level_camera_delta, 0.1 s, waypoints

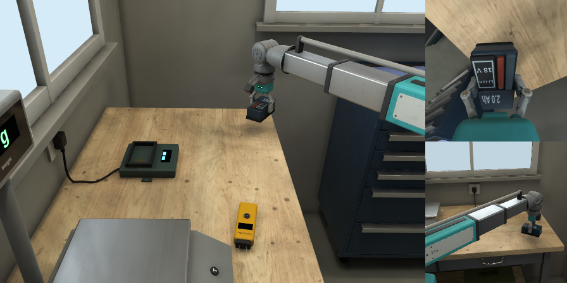R 173 538 1142, 0 100 0, -83 0 55, 55. Camera 629, 1 51 86, 100 -1 0

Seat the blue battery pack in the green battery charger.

R500500500500500500490
